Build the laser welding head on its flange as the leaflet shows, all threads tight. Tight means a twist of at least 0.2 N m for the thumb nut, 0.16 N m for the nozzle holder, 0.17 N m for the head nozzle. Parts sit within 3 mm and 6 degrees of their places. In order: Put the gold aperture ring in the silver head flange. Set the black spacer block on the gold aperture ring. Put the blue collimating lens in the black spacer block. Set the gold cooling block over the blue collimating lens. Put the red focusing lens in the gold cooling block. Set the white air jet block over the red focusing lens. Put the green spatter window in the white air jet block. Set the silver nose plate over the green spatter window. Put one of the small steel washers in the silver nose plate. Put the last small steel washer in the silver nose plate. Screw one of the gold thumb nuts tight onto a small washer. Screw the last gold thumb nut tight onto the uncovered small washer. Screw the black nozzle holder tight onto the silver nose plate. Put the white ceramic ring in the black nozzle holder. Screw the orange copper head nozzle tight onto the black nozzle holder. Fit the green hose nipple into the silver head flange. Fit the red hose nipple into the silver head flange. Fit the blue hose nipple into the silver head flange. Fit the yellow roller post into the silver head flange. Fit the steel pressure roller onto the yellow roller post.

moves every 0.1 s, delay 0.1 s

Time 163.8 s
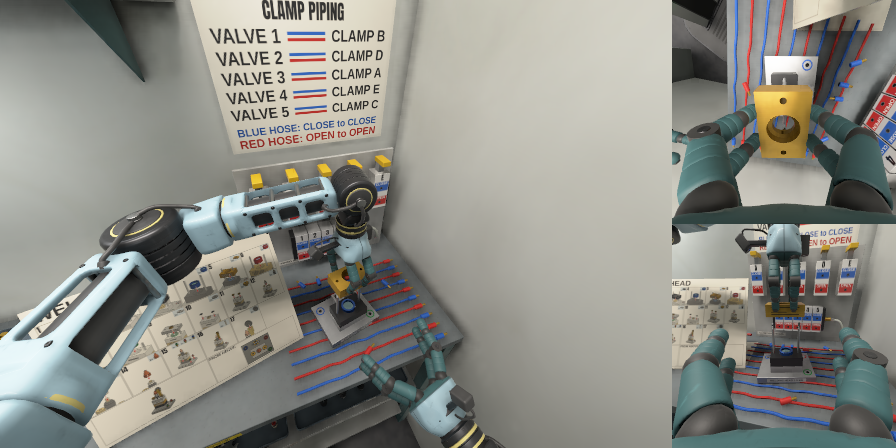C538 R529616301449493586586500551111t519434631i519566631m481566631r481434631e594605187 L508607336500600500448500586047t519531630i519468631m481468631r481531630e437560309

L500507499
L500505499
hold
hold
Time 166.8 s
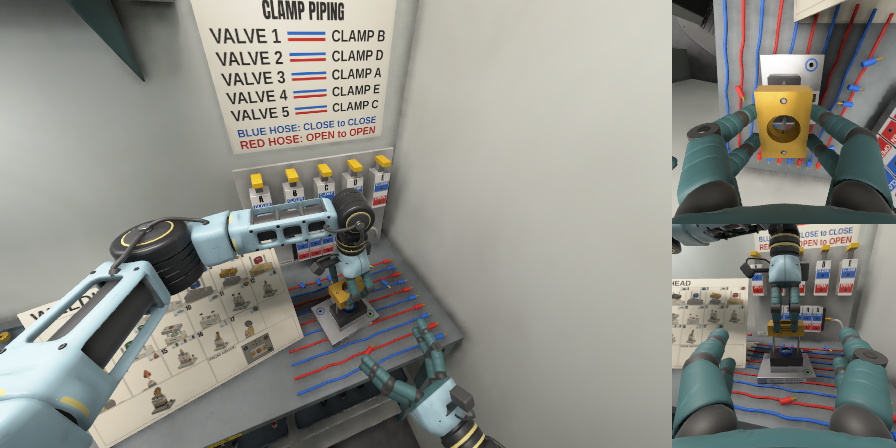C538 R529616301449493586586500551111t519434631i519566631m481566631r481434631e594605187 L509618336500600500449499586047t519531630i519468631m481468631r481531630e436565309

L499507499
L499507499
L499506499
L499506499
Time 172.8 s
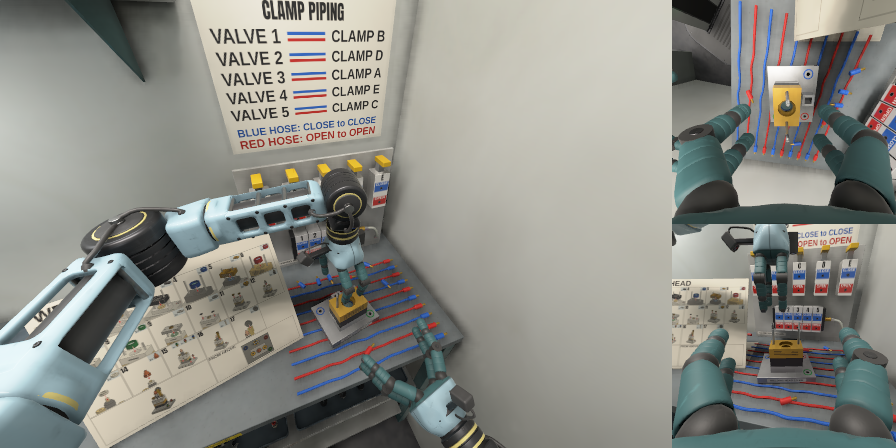C538 R529616301449493586586500551111t519434631i519566631m481566631r481434631e594605188 L502604330500600501449499586069t519543631i519457631m481457631r481543631e428559308

L469477469t500504500i500496500m500496500r500504500
L470477469t500501500i500499500m500499500r500501500
L473479471t500504500i500496500m500496500r500504501
L477481475t500501500i500499500m500499500r500501500
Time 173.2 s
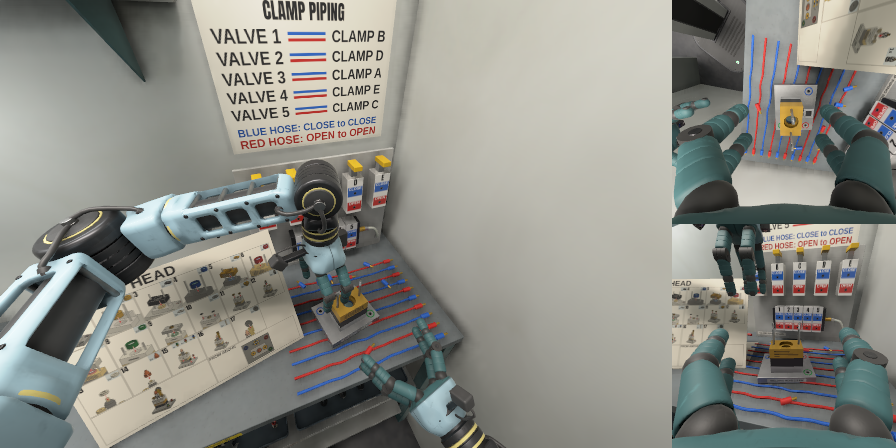C538 R529616301449493586586500551111t519434631i519566631m481566631r481434631e594605188 L492596320500600501449499586076t519546631i519454631m481454631r481546631e419557306

L481485479t500503500i500496500m500497500r500503500
L485488484499500501500r500502500e487490494
L490492489i500498500
hold
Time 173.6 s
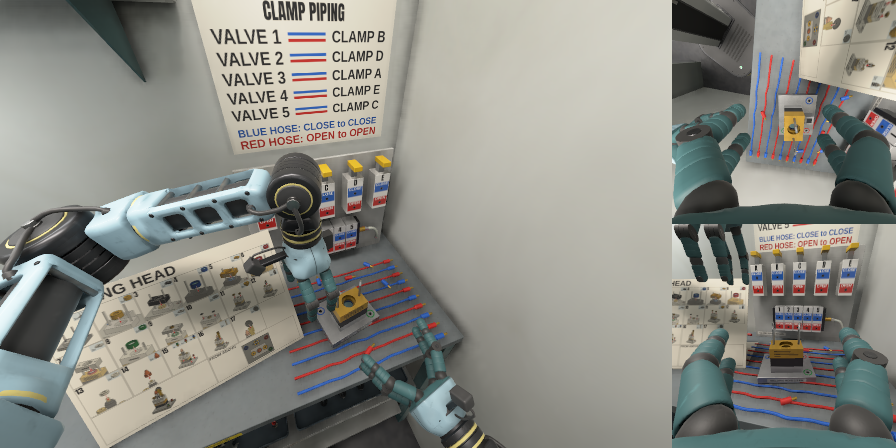C538 R529617301449493586586500551111t519434631i519566631m481566631r481434631e594605188 L488593316500600501449499586080t519548631i519452631m481452631r481548631e414555303

L498498497500500501500
hold
hold
hold
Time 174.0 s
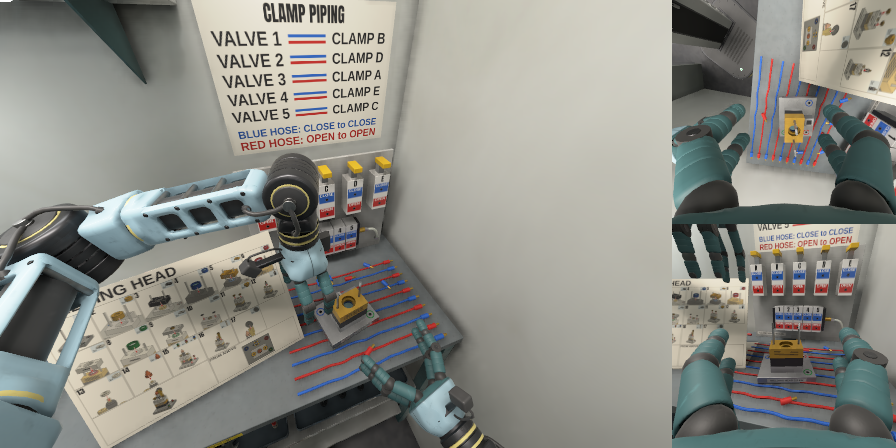C538 R529617301449493586586500551111t519434631i519566631m481566631r481434631e594605188 L487593315499600501449499586081t519549631i519452631m481452631r481548631e414554303

Lt500501500i500498500m500498500r500502500
Lt500506501i500494501m500493501r500506501
Lt500512501i500488501m500488501r500512501
Lt500513500i500485500m500485500r500515500
Lt500511499i500488499m500488499r500512499
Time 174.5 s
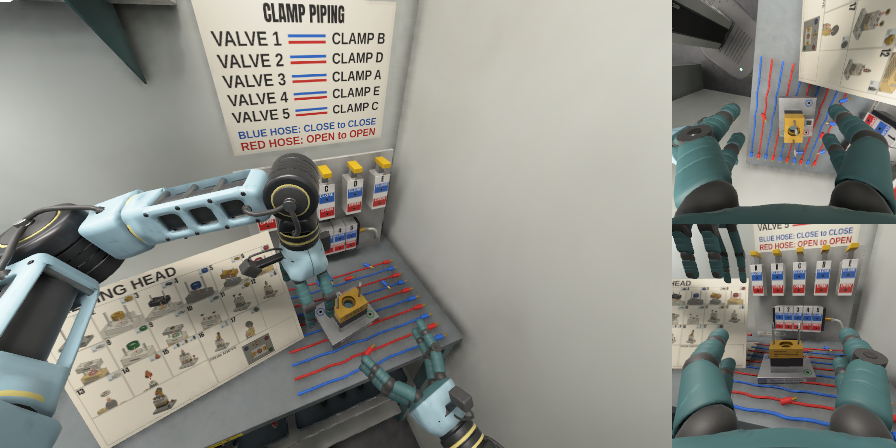C538 R529617301449493586586500551111t519434631i519566631m481566631r481434631e594605188 L487593315499600501449499586106t519561632i519439632m481439632r481561632e414554303

Lr500507499
hold
Lt500501500
hold
B498503500
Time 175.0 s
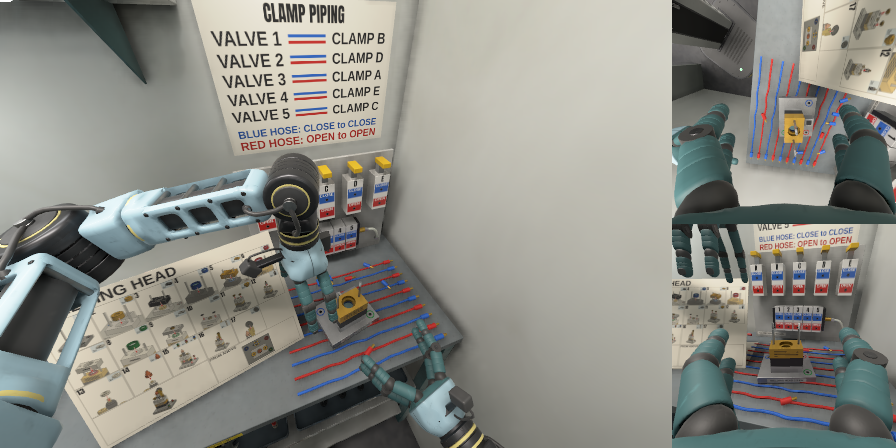C538 R529617301449493586586500551111t519434631i519566631m481566631r481434631e594605188 L487593315499600501449499586112t519566631i519435631m481434631r481566631e414554303

B493512500
B485524500
L494499497 B478535500
B473543500
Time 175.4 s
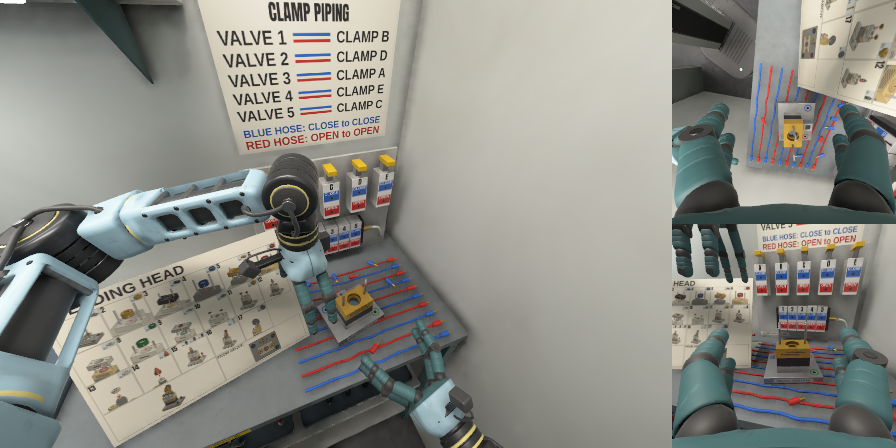C538 R528617300449493586586501551111t519434631i519566631m481566631r481434631e592605187 L486593314499600501449499586112t519566631i519435631m481434631r481566631e411554302

B469550500
B467553500
B467553500
B469550500
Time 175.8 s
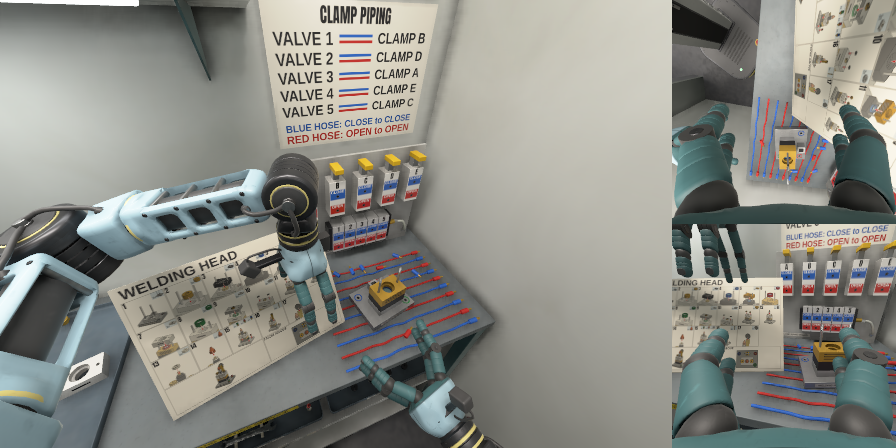C538 R529617301449493586586500551111t519434631i519566631m481566631r481434631e594605188 L487593315499600501449499586112t519566631i519435631m481434631r481566631e414554303

B472545500
B477537500
B484526500
B491514500
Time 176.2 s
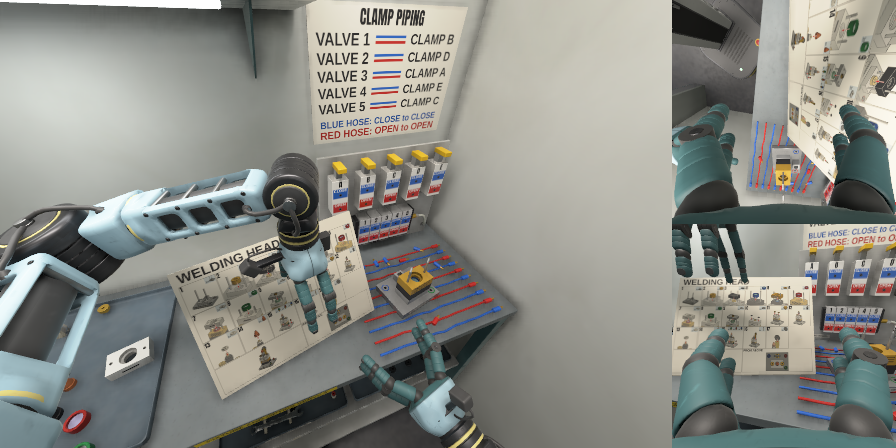C538 R530617301449493586586500551111t519434631i519566631m481566631r481434631e596605189 L488593315500600501449499586112t519566631i519435631m481434631r481566631e416555304

hold
hold
hold
hold
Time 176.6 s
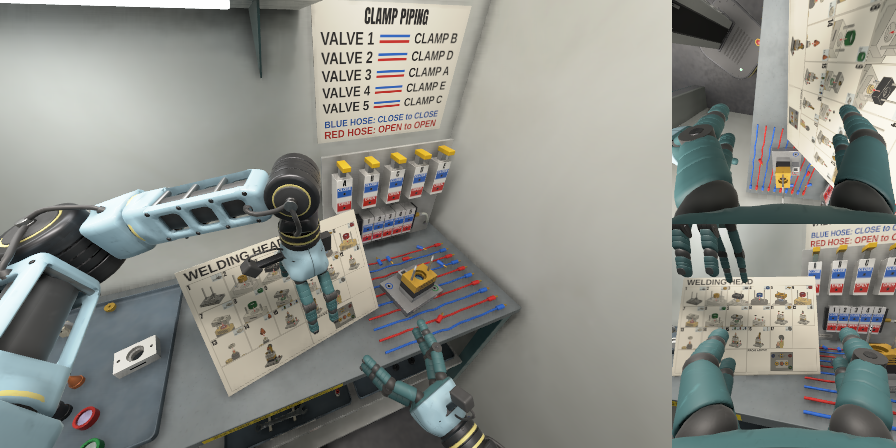C538 R529617301449493586586500551111t519434631i519566631m481566631r481434631e593605188 L487593315499600501449499586112t519566631i519435631m481434631r481566631e413554303

hold
hold
hold
hold
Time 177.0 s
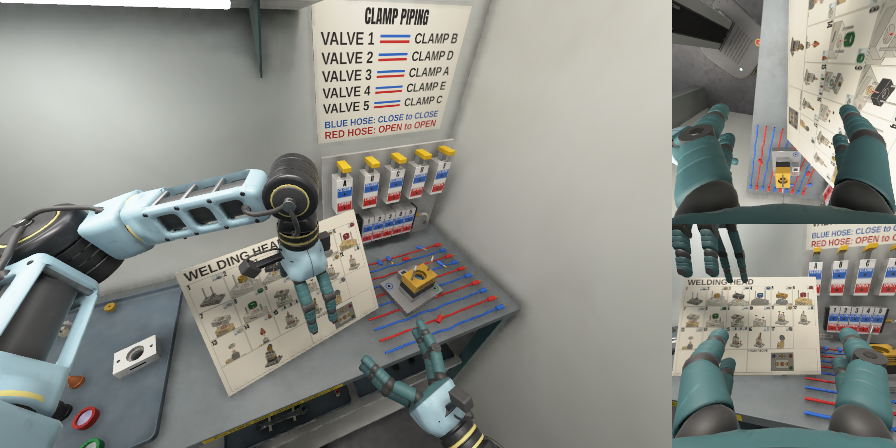C538 R529617301449493586586500551111t519434631i519566631m481566631r481434631e594605188 L487593315499600501449499586112t519566631i519435631m481434631r481566631e414554303

L496499498t500499501i500501501m500501501r500498501
L489497496t500494502i500509503m500509503r500491503
L480496493t500495500i500505500m500505500r500495500
L472494492t500491499i500509499m500509499r500491499
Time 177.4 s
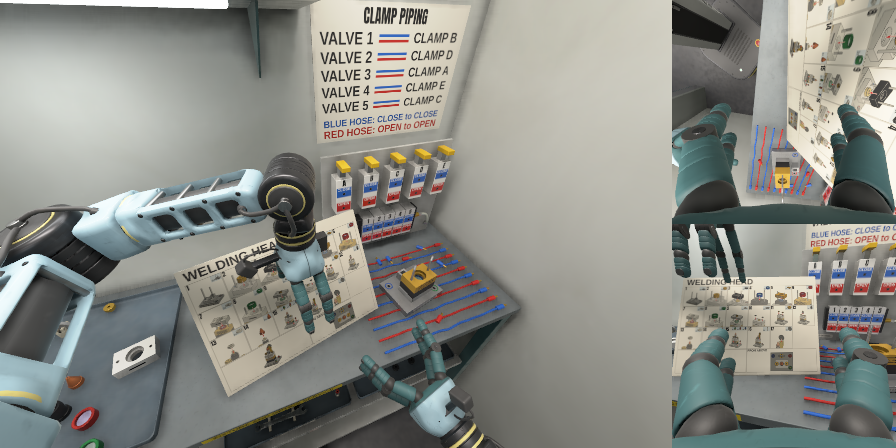C538 R529617301449493586586500551111t519434631i519566631m481566631r481434631e594605188 L484592314499600501449499586104t519561632i519440632m481440632r481560632e411554302

L463493490t500491498i500507498m500508498r500492498
L456492489t500494501i500509502m500509502r500490502
L451492488t500497500i500502500m500502500r500498500
L448493487t500489500i500509500m500509500r500491500
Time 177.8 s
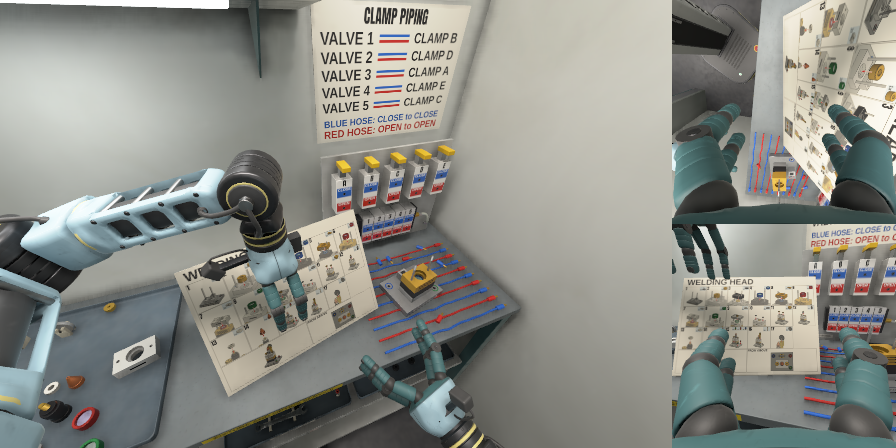C538 R529617301449493586586500551111t519434631i519566631m481566631r481434631e594605188 L470590311500600501449499586089t519553632i519447632m481447632r481552632e400554295

L446493486t500490500
L445492486t500490499i500509499m500508499r500491499
L444492486t500489499i500509499m500509499r500490499
L444494486t500489500i500510500m500510500r500489500
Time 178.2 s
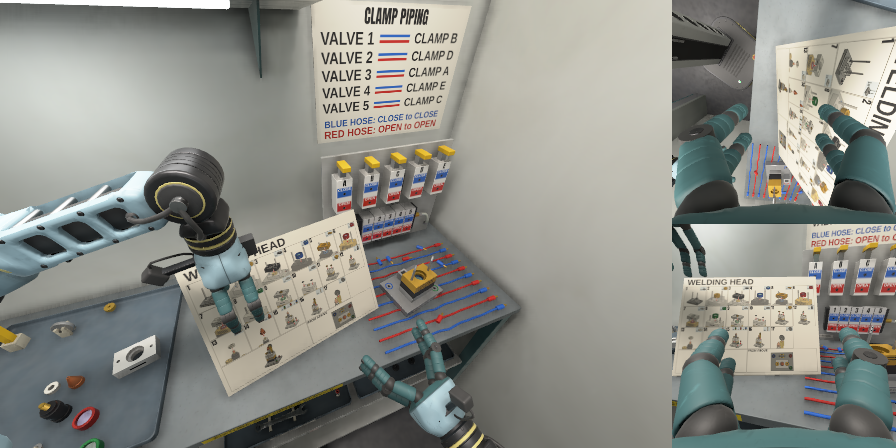C538 R529617301449493586586500551111t519434631i519566631m481566631r481434631e594605188 L453588307500600502449499586064t519538631i519458631m481458631r481541631e387554280

L445501485t500495500i500511500m500511500r500489500
L447508484t500496500i500505500m500505500r500495500
L448513483i500505500m500505500r500496500
L448515482t500493499i500509499m500509499r500491499
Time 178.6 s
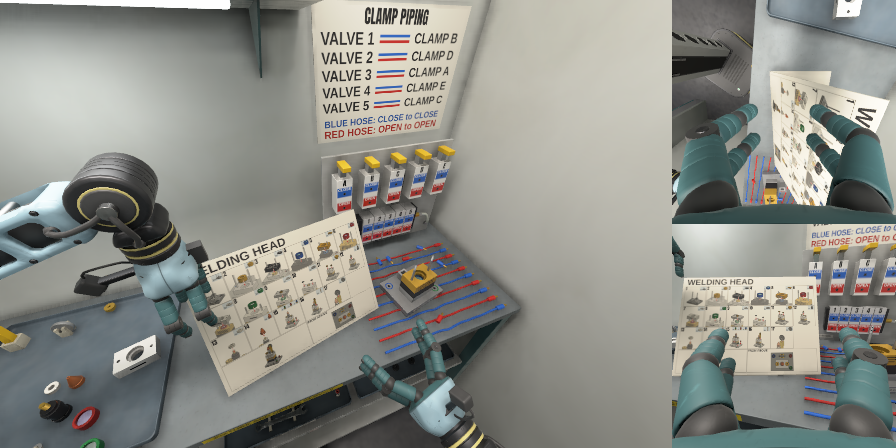C538 R529617301449493586586500551111t519434631i519566631m481566631r481434631e594605188 L437590303500600501449499586051t519533631i519466631m481466631r481534631e378554261

L448515482t500488498i500517497m500517497r500482497
L448515481t500501500i500501500m500501500r500501500e495499432
L448516482r500505501
L448517482i500492501m500492501r500509501
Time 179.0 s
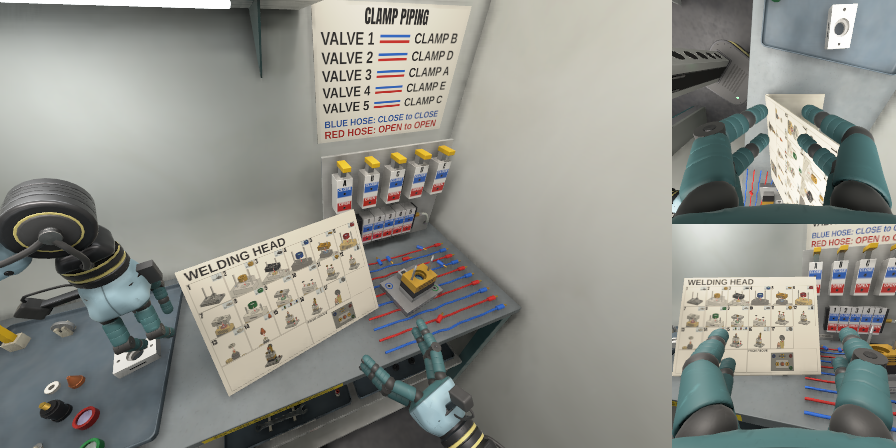C538 R529616301449493586586500551111t519434631i519566631m481566631r481434631e594605188 L422594298500600501449499586042t519530631i519472631m481472631r481528631e375553239

L448519483
L450521483e511499448
Re499497500 L453525483
L455529482e513500460
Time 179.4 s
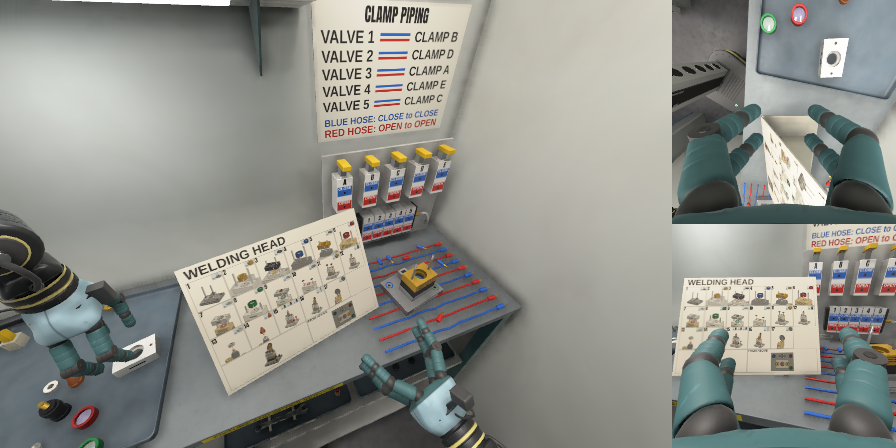C538 R529616301449493586586500551111t519434631i519566631m481566631r481434631e595605188 L406600293500600501449499586048t519533631i519468631m481468631r481532631e378551222

L457532482
L458534482
L458534482
L459535482e510500479
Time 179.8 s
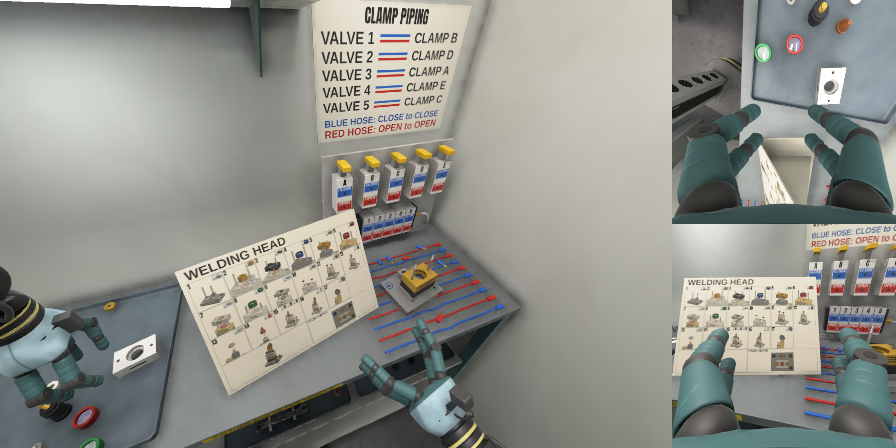C538 R529617301449493586586500551111t519434631i519566631m481566631r481434631e594605188 L391612287500600501449499586049t519533631i519468631m481468631r481532631e382552212

L459535482
L461535483
L466537487
L473539491e500504500
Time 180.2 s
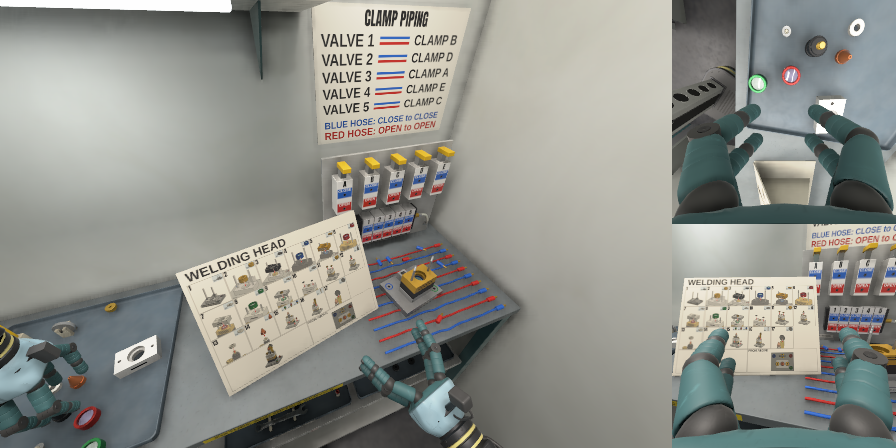C538 R529618301449493586586500551111t519434631i519566631m481566631r481434631e594605189 L380623283500600501449499586049t519533631i519468631m481468631r481532631e384553208

Re500502500 L482538495
L490536498e496507507
L495528500
L498522501
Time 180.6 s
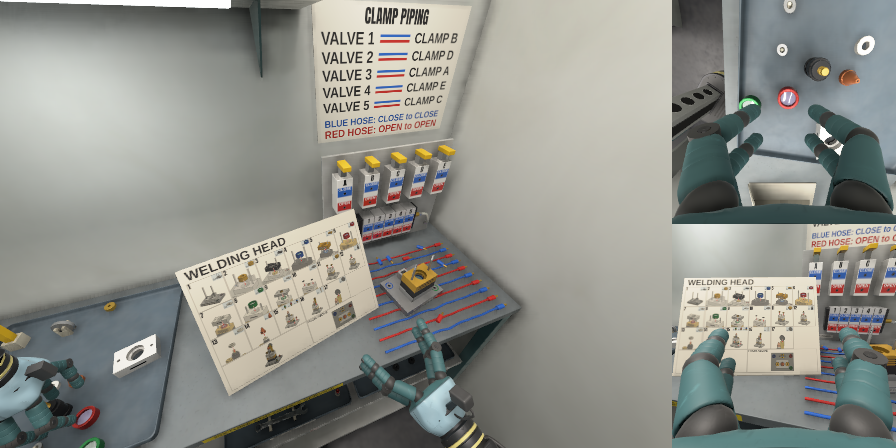C538 R529616301449493586586500551111t519434631i519566631m481566631r481434631e594605188 L375634281500600501449499586049t519533631i519468631m481468631r481532631e383553209

L499513501
hold
hold
hold
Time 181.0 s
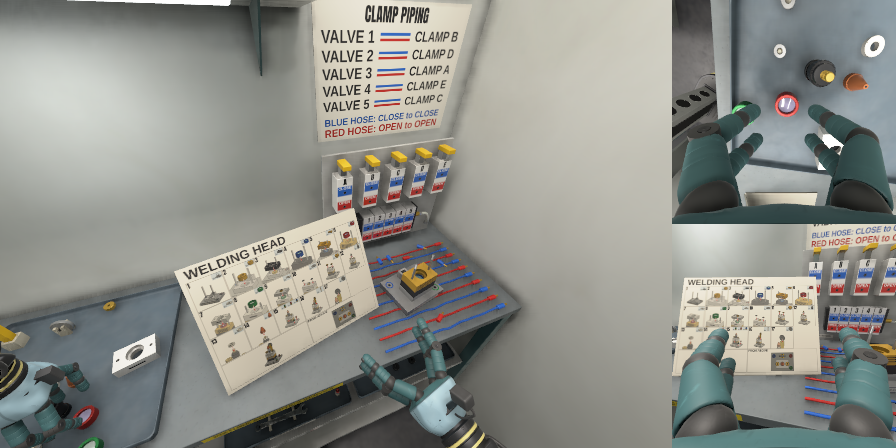C538 R529616301449493586586500551111t519434631i519566631m481566631r481434631e594605188 L375637282499600501449499586049t519533631i519468631m481468631r481532631e383553211

hold
hold
hold
L502499501
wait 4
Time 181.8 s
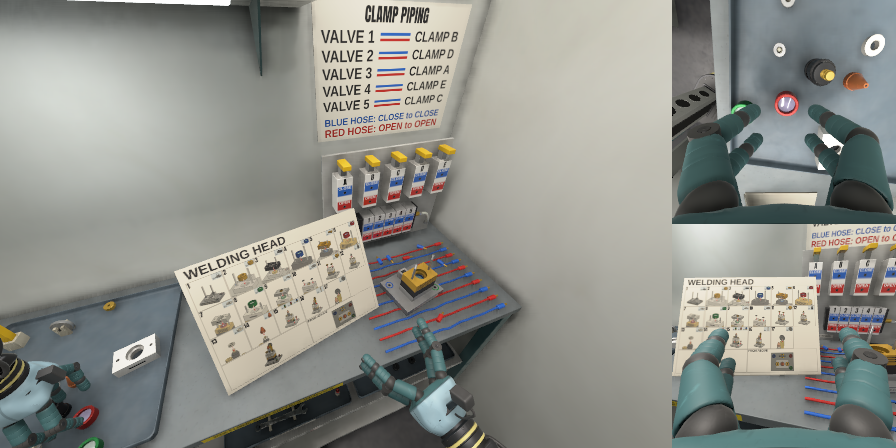C538 R529616301449493586586500551111t519434631i519566631m481566631r481434631e594605188 L375637282499600501449499586049t519533631i519468631m481468631r481532631e382553211

L502501501
L502502501
L503504502
L503506502
L504508503
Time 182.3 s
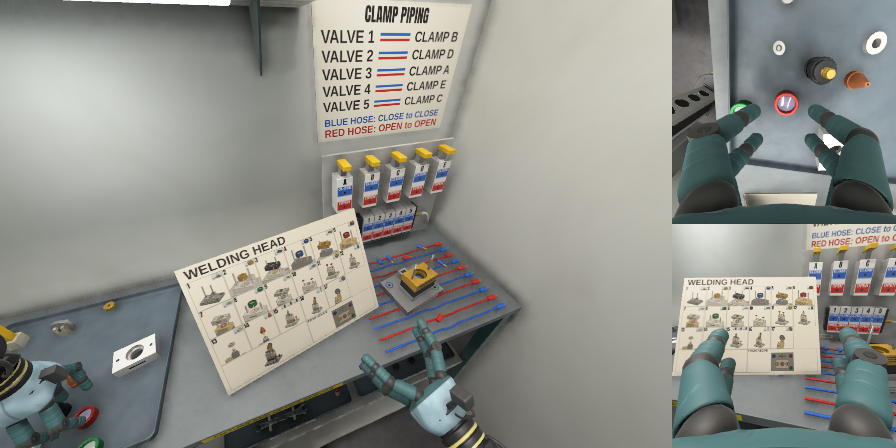C538 R529616301449493586586500551111t519434631i519566631m481566631r481434631e594605188 L376638282499600501449499586049t519533631i519468631m481468631r481532631e382553212

L504510504
L505512504
L505513504
L504513503
